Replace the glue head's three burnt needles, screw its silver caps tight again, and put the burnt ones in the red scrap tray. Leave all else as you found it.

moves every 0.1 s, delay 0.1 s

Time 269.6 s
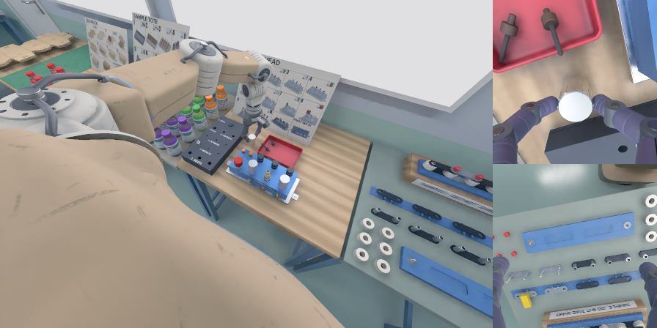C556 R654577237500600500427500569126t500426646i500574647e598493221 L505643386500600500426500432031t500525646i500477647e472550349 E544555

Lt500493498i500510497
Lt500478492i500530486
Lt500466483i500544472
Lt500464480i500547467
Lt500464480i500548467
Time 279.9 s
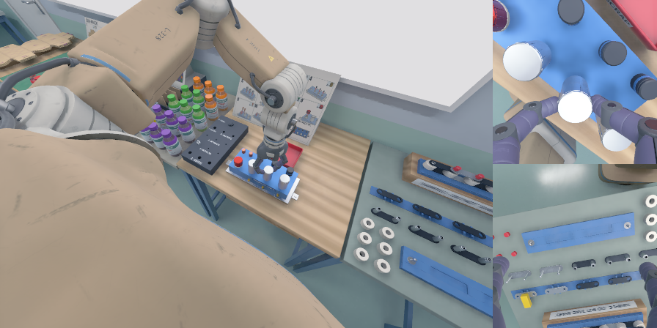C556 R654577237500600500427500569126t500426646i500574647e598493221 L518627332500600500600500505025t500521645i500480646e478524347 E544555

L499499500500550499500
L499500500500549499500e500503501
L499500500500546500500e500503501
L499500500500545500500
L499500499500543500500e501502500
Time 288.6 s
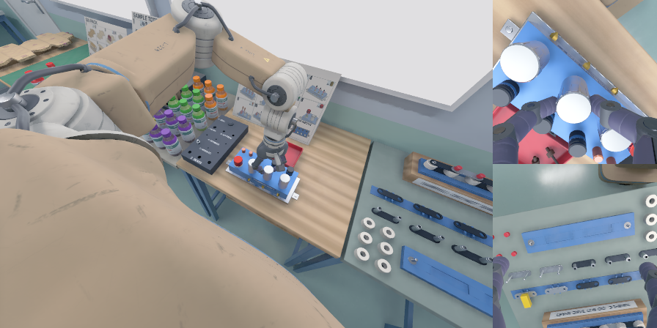C556 R654576237500600500427500569126t500426646i500574647e598492221 L518627332500600500402500482025t500520645i500478645e474534350 E544555

L499498500500541500500e502496499
L499498500500544500500e502495499
L499498500500545500500e502494499
L499498500500548500500e504492498
L499498499500549500500
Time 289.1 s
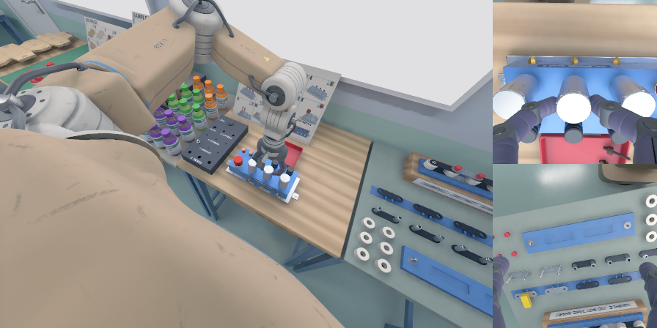C556 R654576237500600500427500569126t500426646i500574647e598492221 L518627332500600500415500553025t500520645i500478646e475532350 E544555

L499498499500550500500
L499498499500551500500
L499498499500552500500
L499498499500554500500e505491497
L499498499500554500500e506490496
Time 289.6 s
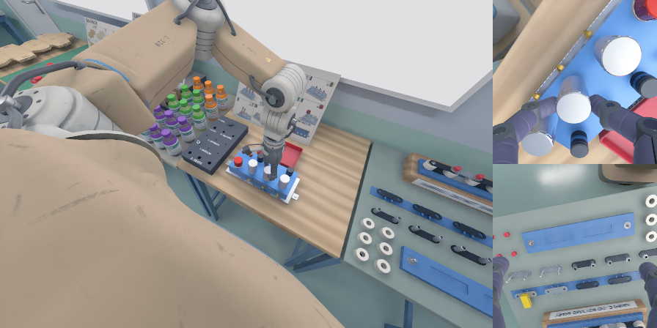C556 R654577237500600500427500569126t500426646i500574647e598492221 L518628332500600500488500599025t500520645i500478646e476529349 E544555

L499498499500555500500e505491497
L499498499500555500500e505493497
L499498499500554500500e505493497
L499498499500554500500e504495497
L499498499500555500500e501500500
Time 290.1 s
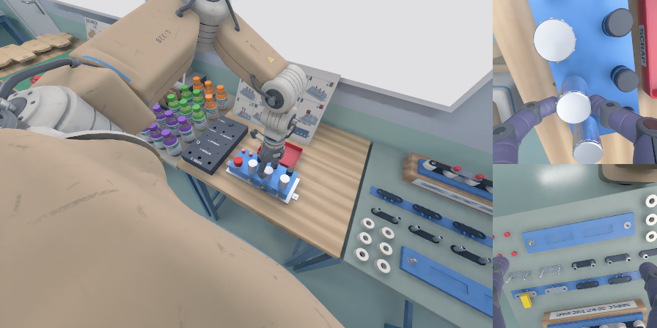C556 R654577237500600500427500569126t500426646i500574647e598492221 L518628332500600500574500567025t500520645i500478646e478525347 E544555

L499498499500554499500
L499498499500553499500
L499498499501552500500e501501500
L499498499501550500500
L499498499500548500500
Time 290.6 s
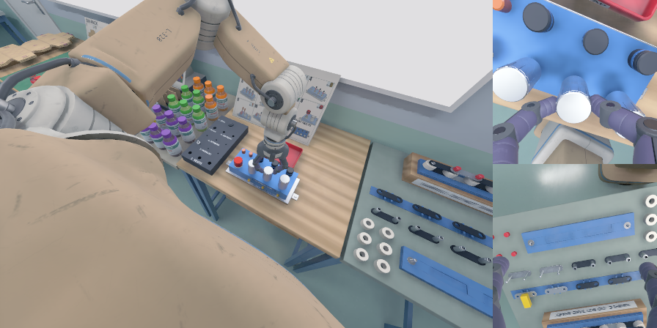C556 R654577237500600500427500569126t500426646i500574647e598492221 L519628332500600500598500479025t500520645i500478645e479525347 E544555

L499498500500547500500e499502501
L499498500500545500500
L499498500500542500500
L499498499500540500500
L499498499500538500500e499502501
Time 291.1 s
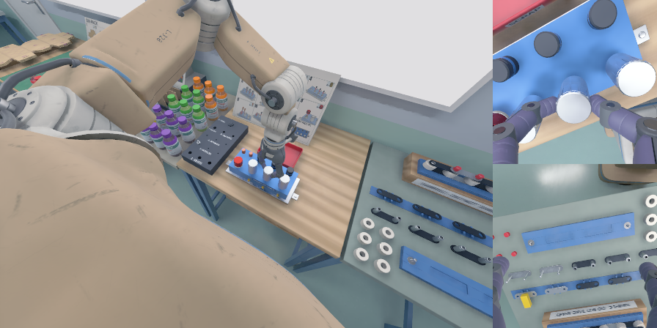C556 R654577237500600500427500569126t500426646i500574647e598492221 L519628332500600500552500414025t500520645i500478645e479525347 E544555

L499498499500536500500
L499498500500533500500
L499498500500531500500
L499497500500528500500
L499498500500524500500
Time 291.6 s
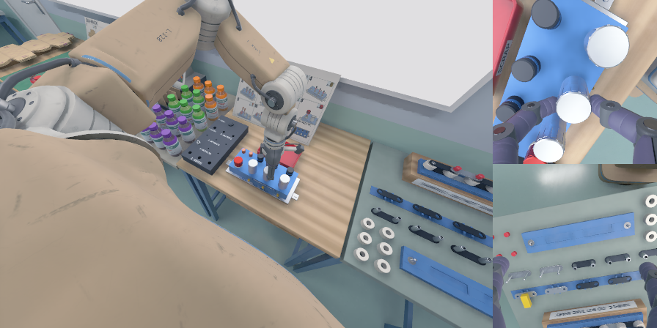C556 R654576237500600500427500569126t500426646i500574647e598492221 L519628332500600500493500400025t500520645i500478645e479524347 E544555

L499498500500515500500
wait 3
Lt500481492i500528488
Lt500499500i500501500
Lt500502500i500498500
Lt500503500i500496500
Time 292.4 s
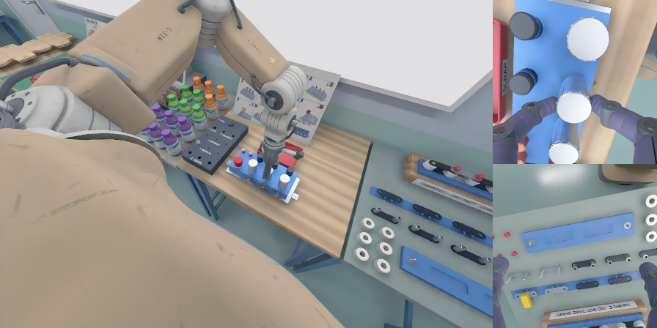C556 R654577237500600500427500569126t500426646i500574647e598492221 L519628332500600500470500405027t500522645i500478646e479523347 E544555

Lt500503500
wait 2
Lt500502500i500499500
Li500498500
Lt500502500
L499499500500495500500
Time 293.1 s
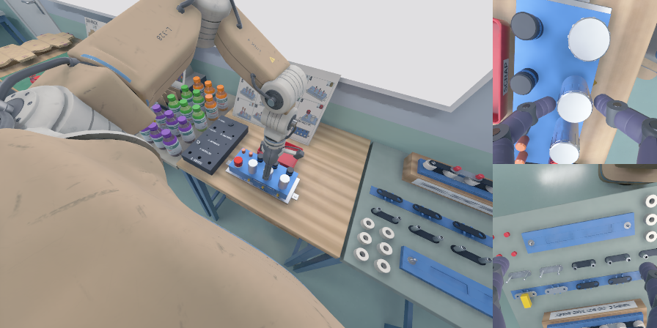C556 R654577237500600500427500569126t500426646i500574647e598492221 L519628332500600500470500405038t500527646i500473646e479523347 E544555

L499499500500486500500
L499499500500478499500
L498499499500473499500
L498498499500470500500
L499498499500467500500
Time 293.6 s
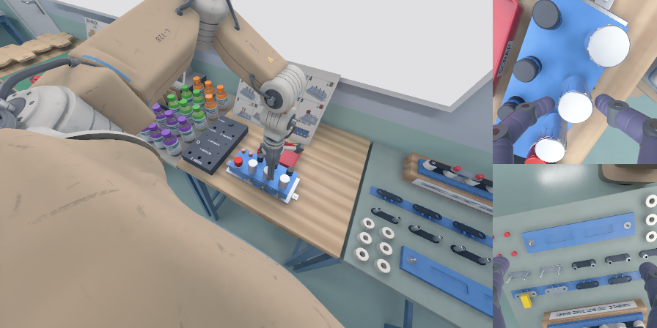C556 R654576237500600500427500569126t500426646i500574647e598492221 L519628332500600500502500400039t500528646i500472646e478524347 E544555

L500499500500465500500
L499499500500463500500
L499499500500460500500
L499498499500458500500
L499499499500455500500e501504500
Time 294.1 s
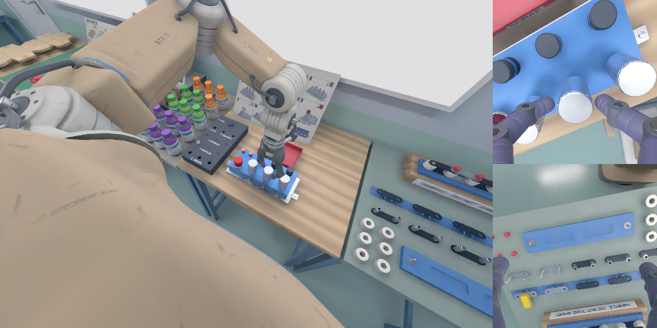C556 R654576237500600500427500569126t500426646i500574647e598492221 L519628332500600500563500423039t500528646i500472646e477527348 E544555

L499499499500454500500
L499499499500452500500
L499499499500450500500
L498499500500449500500
L498499500500448500500
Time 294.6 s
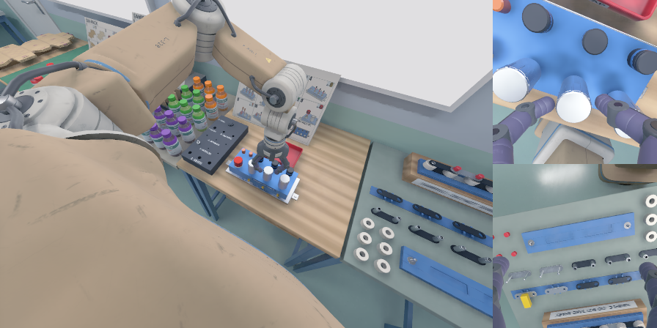C556 R654577237500600500427500569126t500426646i500574647e598492221 L519628332500600500600500495039t500528646i500472646e476531349 E544555

L498499499500446500500
L499499499500446500500e500505500
L499499499500446500500
L499498499500445500500
Re503501499 L498499499500445500500e501504500
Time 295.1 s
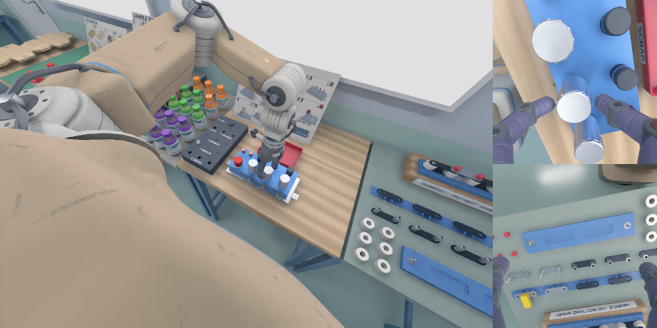C556 R654576237500600500427500569126t500426646i500574647e598492221 L518628332500600500562500578039t500528646i500472646e474534350 E544555

Re503501499 L498499499500445500500e503498499
Re504502499 L499499499500446500500e503499499
L499498499500445500500e501502500
L499498499500446500500e502499500
L499499499500449500500e502499500
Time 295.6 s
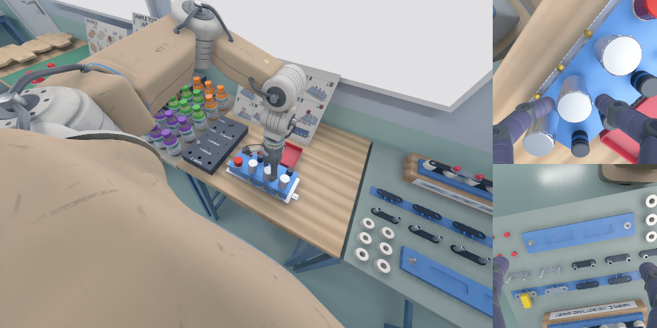C556 R654577237500600500427500569126t500426646i500574647e598492221 L518628332500600500472500596039t500528646i500472646e474535350 E544555

L499499499500449500500e502502500
L498499499500451500500e500505501
L499498499500452500500e502498499
L499500499500455500500e503498499
L500498499500457500500e502501500
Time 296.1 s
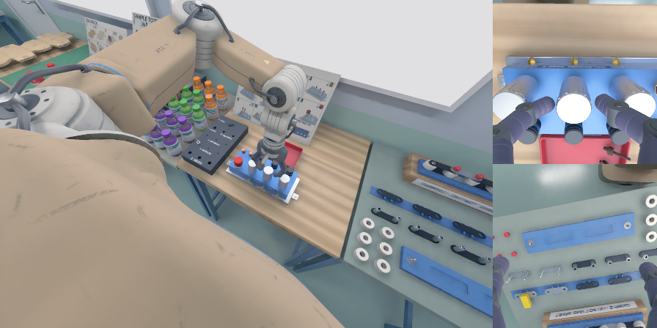C556 R654577237500600500427500569126t500426646i500574647e598492221 L518628332500600500408500540039t500528646i500472646e474535350 E544555

L499499499500458500500e500505500
L499499499500461499500e500500500
L499499499500463499500e501496500
L499498500500465500500e502497500
L498499500500468500500e500503501
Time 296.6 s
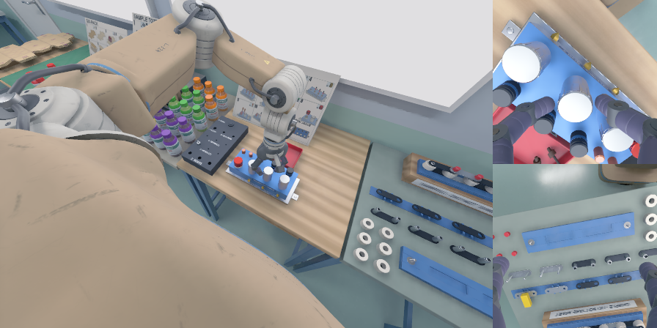C556 R654577237500600500427500569126t500426646i500574647e598492221 L518628332500600500406500465039t500528646i500472646e475534350 E544555

L499498499500471500500e500504500
L499499499500474500500e501503500
L499499499500481500500
L499498500500490500500
hold
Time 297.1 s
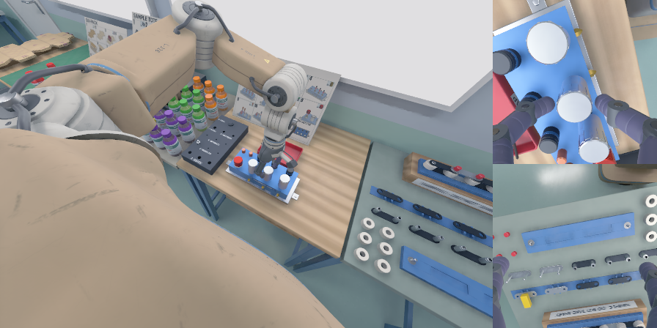C556 R654576237500600500427500569126t500426646i500574647e598492221 L519628332500600500426500433039t500528646i500472646e474535350 E544555

hold
L499499499
Lt500496500i500504500
hold
Lt500496500
Lt500496500i500504500
Lt500496500
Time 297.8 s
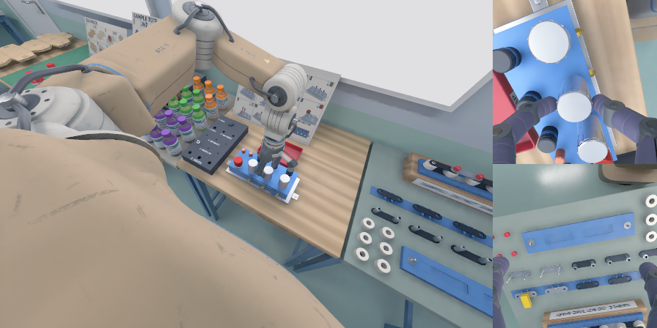C556 R654576237500600500427500569126t500426646i500574647e598492221 L519628332500600500426500432031t500524646i500476646e474535350 E544555

Lt500494498i500509498
Lt500480492i500529488
Lt500468483i500545473
Lt500465480i500548468
Lt500464480i500548468
Lt500465481
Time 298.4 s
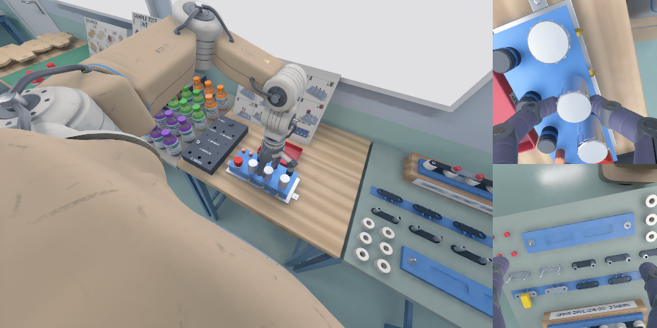C556 R654576237500600500427500569126t500426646i500574647e598492221 L518628332500600500426500433026t500521645i500478645e474535350 E544555

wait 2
L499498499500509499500
L499498499500519499500
L499498499500526500500
L499498499500528500500
L499498500500531500500
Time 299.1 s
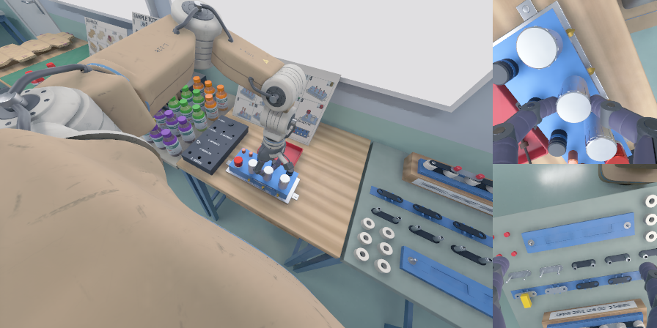C556 R654576237500600500427500569126t500426646i500574647e598492221 L518628331500600500413500450026t500521645i500478645e474535350 E544555

L499498500500534500500
L499498500500537500500e504493498
L499498500500539500500
L499498500500541500500
L499498500501543500500
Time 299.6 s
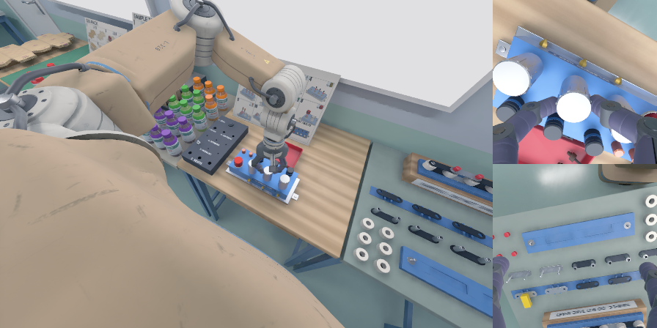C556 R654577237500600500427500569126t500426646i500574647e598492221 L518629332500600500400500510026t500521645i500478645e475533350 E544555

L499498500501546500500
L499499500500547500500e504492498
L499498500500549500500
L499498500500550500500
L499498499500551500500
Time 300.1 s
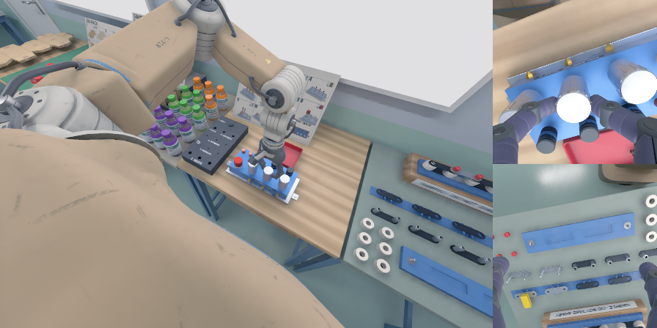C556 R654577237500600500427500569126t500426646i500574647e598492221 L518629332500600500439500579026t500520645i500478645e476530349 E544555

L499498499500553500500
L499499499500553500500e506491496
L499499499501555500500
L499498499501556500500
L499499499500556500500
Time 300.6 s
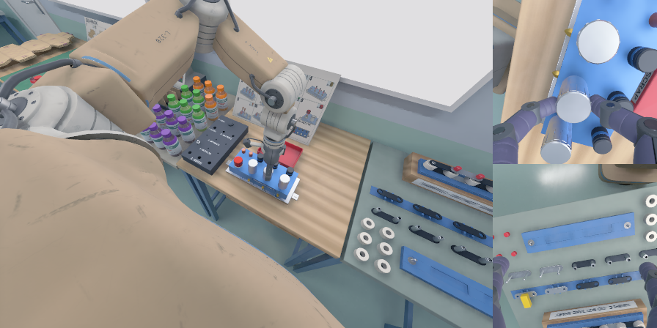C556 R654576237500600500427500569126t500426646i500574647e598492221 L518628332500600500526500597025t500520645i500478645e478525348 E544555

L499499499500554500500e501500500
L499498499500555500500
L499498499500554500500e500504501
L499498499500554500500
L499499499500553500500
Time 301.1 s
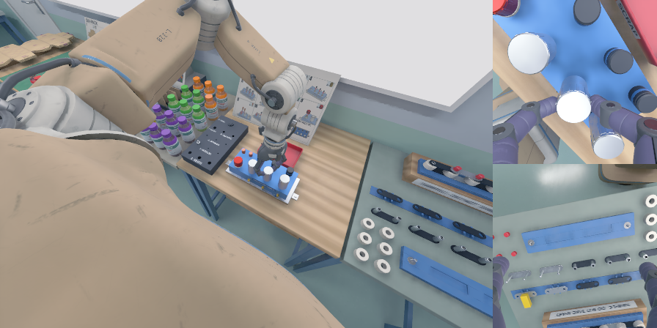C556 R654577237500600500427500569126t500426646i500574647e598492221 L519628332500600500594500533025t500520645i500478645e479525347 E544555

L499499499500552500500e501501500
L499498499500550500500e499502501
L499498499500549499500e501499499
L499498499500548499500e502498499
L499498499500544500500e500502501
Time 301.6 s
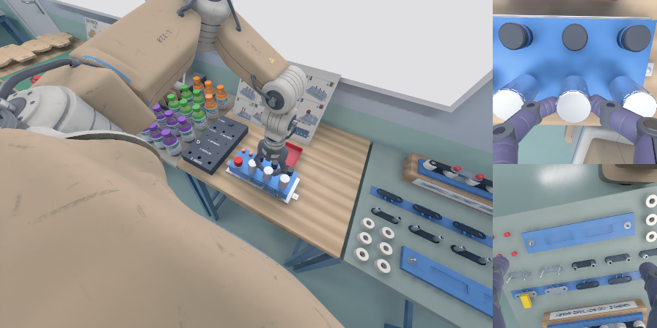C556 R654576237500600500427500569126t500426646i500574647e598492221 L519628332500600500585500447025t500520645i500478645e479525347 E544555

L499498499500542500500
L499498499500540500500
L499498499500539500500
L499498499500536500500
L499498499500533500500
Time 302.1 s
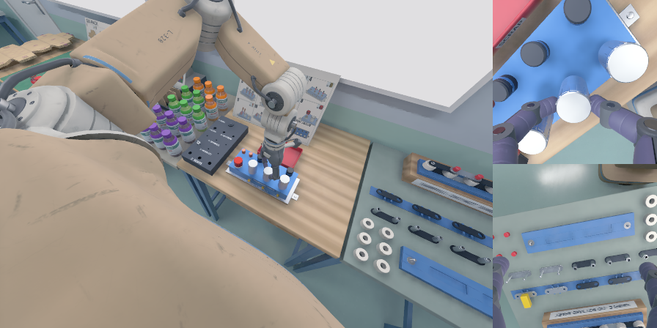C556 R654577237500600500427500569126t500426646i500574647e598492221 L519629332500600500526500404025t500520645i500478645e479525347 E544555

L499498499500531500500
L499498499500528499500
L499498499500524499500
L499498499500515500500
hold
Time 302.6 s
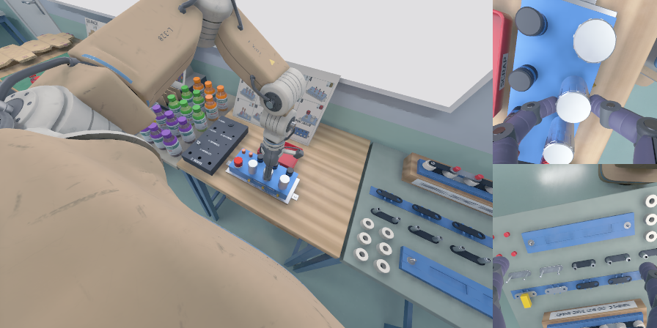C556 R654577237500600500427500569126t500426646i500574647e598492221 L519629331500600500472500404025t500520645i500478645e480523346 E544555

hold
Lt500474488i500540479
Lt500491497i500515495
L499497500t500501500i500499500
Lt500503500i500497500
Lt500503500i500497500
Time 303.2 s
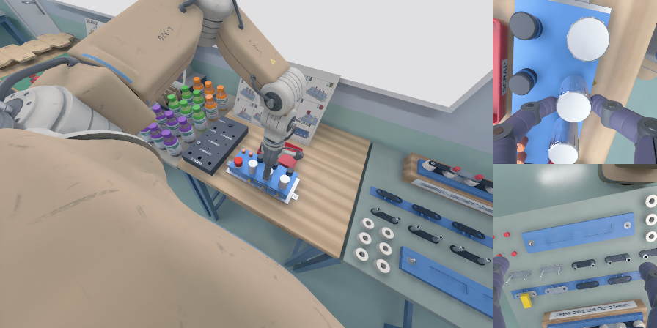C556 R654577237500600500427500569126t500426646i500574647e598492221 L519629332500600500470500405031t500523645i500476646e480522346 E544555

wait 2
Lt500502500i500499500
Lt500503500i500499500
Lt500503501i500498501
L499499500500499500500
L499499500500490500500
L499499499500479500500
L499499499500470500500
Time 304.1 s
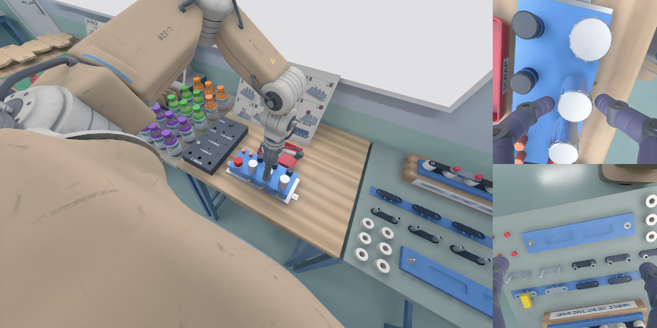C556 R654577237500600500427500569126t500426646i500574647e598492221 L519629332500600500475500403040t500528646i500472647e480522346 E544555

L499499499500464500500
L499499499500459500500e499505501
L499499499500456499500e499504501
L499498500500452500500
L499498500500450500500
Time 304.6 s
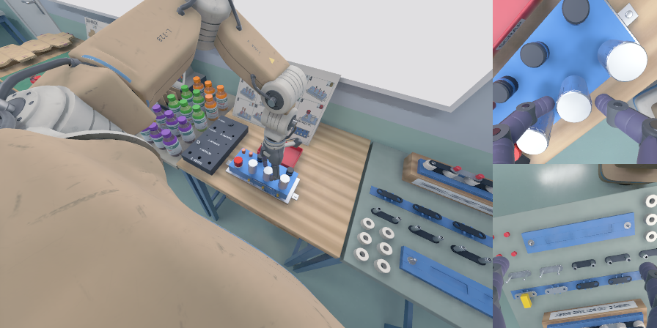C556 R654577237500600500427500569126t500426646i500574647e598492221 L519628332500600500539500408040t500528646i500472647e479524347 E544555

L499500499500448500500
L499499499501448500500
L499499500500450500500
L499499499500453500500
L498499499500457500500
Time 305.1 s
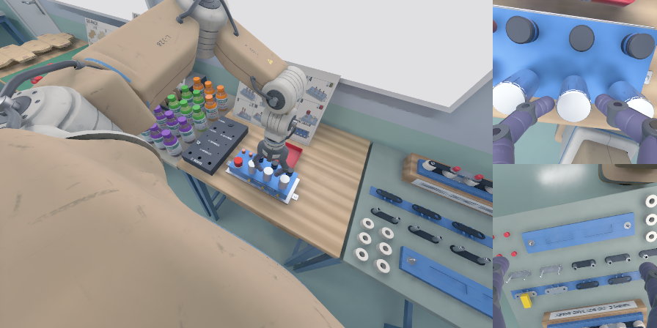C556 R654577237500600500427500569126t500426646i500574647e598492221 L519629332500600500596500472040t500528646i500472647e477529349 E544555

L499498499500460500500
L499498500500466500500e500502500
L499499500500473500500
L499499499501484500500
hold
